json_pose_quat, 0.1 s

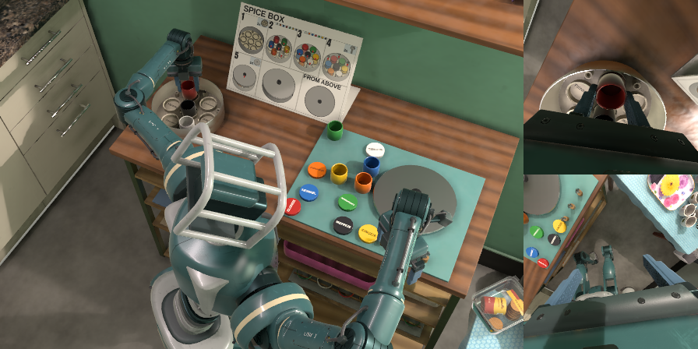R 351 -225 1132, 0 0 -100, 0 -100 0, 110. L 193 732 860, -1 0 -100, 90 -43 -1, 48. Base. Camera -147 -690 2348, 22 54 -81, 90 -43 -4
{"right": {"position": [0.351, -0.225, 1.132], "rotation": [0.000, 1.000, -0.001, 0.000], "gripper": 0.110}, "left": {"position": [0.193, 0.732, 0.860], "rotation": [0.002, -0.847, -0.532, 0.002], "gripper": 0.048}, "base": [0.000, 0.000, 0.000]}

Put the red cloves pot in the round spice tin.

{"left": {"position": [0.191, 0.732, 0.849], "rotation": [0.002, -0.847, -0.531, 0.001], "gripper": 0.038}}
